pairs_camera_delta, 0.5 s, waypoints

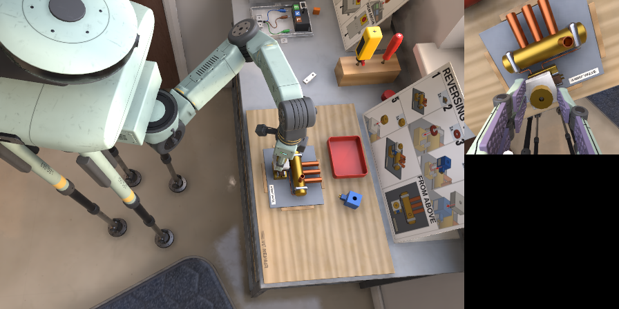R 141 10 1034, -1 40 91, -32 86 -39, 43. Base. Camera 1053, 0 -40 -92

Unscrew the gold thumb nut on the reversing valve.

position x=+0 y=+0 z=+0 rotation rx=+0.0 ry=+0.0 rz=-0.1 grip=-43 | base forward=+0 left=+0 turn_left=+0.0
